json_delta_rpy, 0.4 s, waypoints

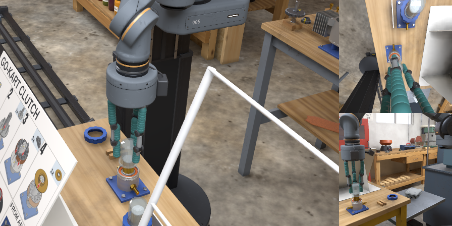R 470 -392 107, 0 0 -100, 63 -78 0, 36. Camera 1233 -810 772, -70 47 -54, 51 85 8

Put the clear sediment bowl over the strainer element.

{"arm": {"position": {"x": -0.7, "y": 0.6, "z": -9.5}, "rotation": {"roll": -0.1, "pitch": -0.1, "yaw": 0.0}, "grip": 0.26}}
